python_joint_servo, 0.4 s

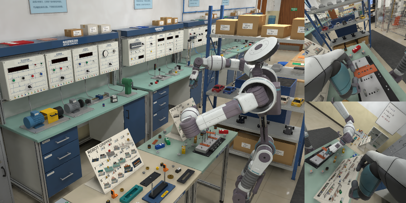R joints 108 74 -96 97 125 -72 -62, 598 -401 384, 0 0 -100, 17 99 0, 22, tips 24 29 133, 25 88 135, 9 54 92. L joints 71 29 -90 109 90 -58 -21, 395 -108 100, -28 9 -95, 16 99 4, 11, tips 24 -35 134, 26 -77 136, 9 -56 78. Torso joints 558. Base. Camera -56 2101 1169, 37 -86 -34, -92 -40 0
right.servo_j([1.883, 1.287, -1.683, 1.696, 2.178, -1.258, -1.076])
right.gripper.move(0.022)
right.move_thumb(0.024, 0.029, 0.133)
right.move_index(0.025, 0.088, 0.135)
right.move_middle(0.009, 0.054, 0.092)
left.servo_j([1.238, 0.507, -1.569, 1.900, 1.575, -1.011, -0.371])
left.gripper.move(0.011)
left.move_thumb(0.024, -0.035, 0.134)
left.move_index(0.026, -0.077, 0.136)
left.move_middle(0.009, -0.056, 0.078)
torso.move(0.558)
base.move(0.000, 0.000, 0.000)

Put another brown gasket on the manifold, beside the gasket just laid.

right.move_thumb(0.025, 0.029, 0.133)
left.servo_j([1.224, 0.505, -1.574, 1.886, 1.567, -1.003, -0.385])
left.gripper.move(0.000)
left.move_thumb(0.025, -0.043, 0.131)
left.move_index(0.027, -0.071, 0.133)
left.move_middle(0.009, -0.056, 0.079)
